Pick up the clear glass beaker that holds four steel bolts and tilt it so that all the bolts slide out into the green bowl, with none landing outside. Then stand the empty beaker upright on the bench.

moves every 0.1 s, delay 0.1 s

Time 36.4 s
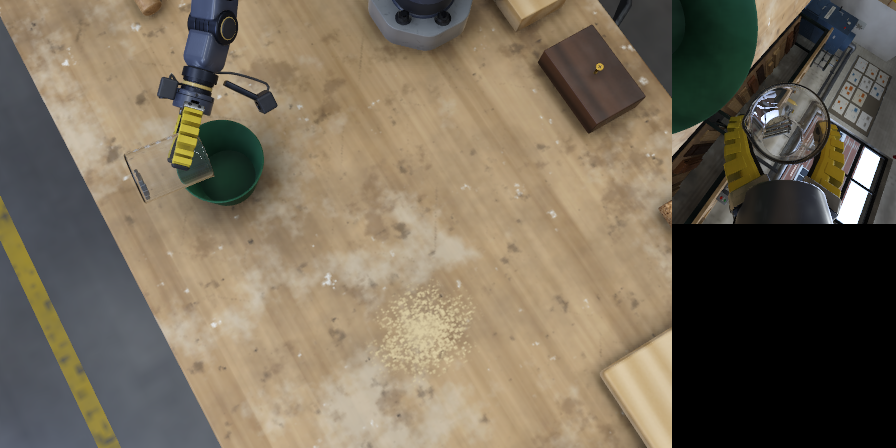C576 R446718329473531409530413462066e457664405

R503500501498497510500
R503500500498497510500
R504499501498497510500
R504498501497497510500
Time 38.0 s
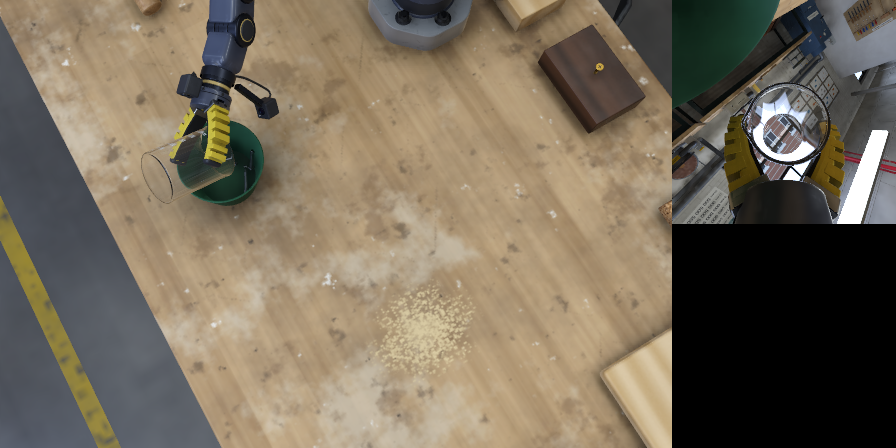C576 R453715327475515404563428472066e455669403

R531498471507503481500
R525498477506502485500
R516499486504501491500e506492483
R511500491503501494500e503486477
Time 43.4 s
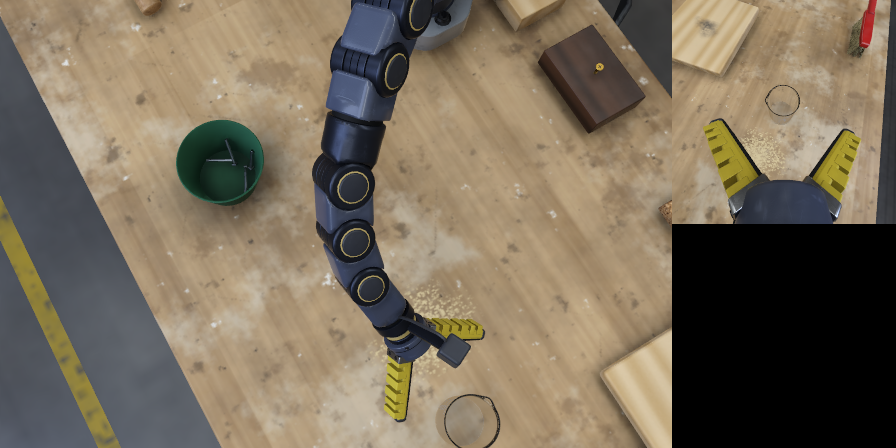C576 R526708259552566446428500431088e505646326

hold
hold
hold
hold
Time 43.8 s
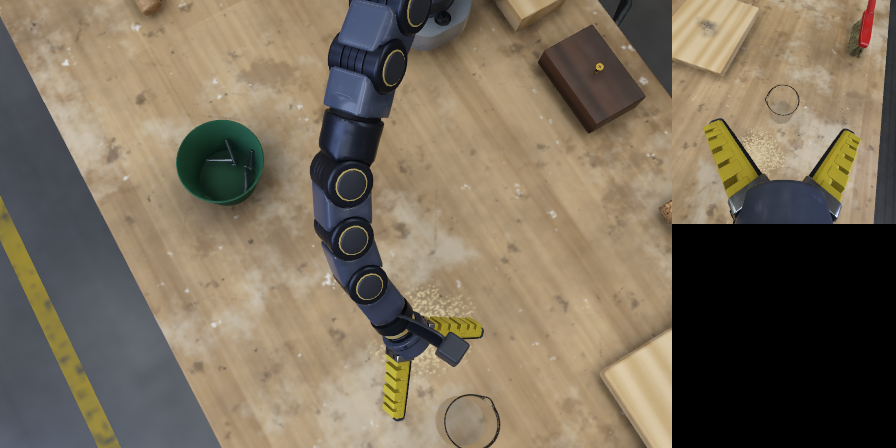C576 R525707259552566446428500431088e505646326

hold
hold
hold
hold
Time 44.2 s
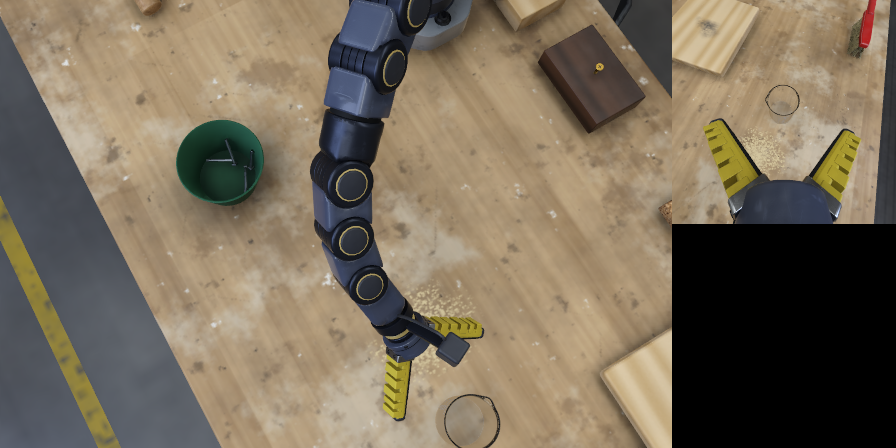C576 R525707259552566446428500430088e505646326

done
